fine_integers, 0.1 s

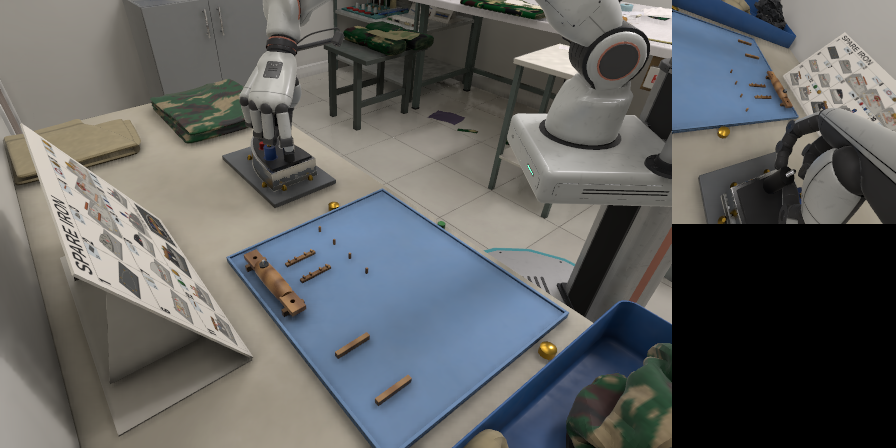R 721 110 97, 0 1 -100, 17 99 1, 1, tips 11 50 155, 37 81 156, 9 63 99, -14 59 88, -30 57 79. Base. Camera 537 955 551, 7 -79 -61, -100 -8 -2
72079,10957,9699,2716,31281,81,136,1117,4971,15454,3671,8139,15612,922,6335,9872,-1392,5898,8815,-3042,5718,7930,0,0,0

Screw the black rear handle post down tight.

72060,10959,9673,2748,31295,79,0,2017,5271,15254,3071,7739,15312,919,6334,9884,-1396,5891,8823,-2997,5726,7938,15,13,0
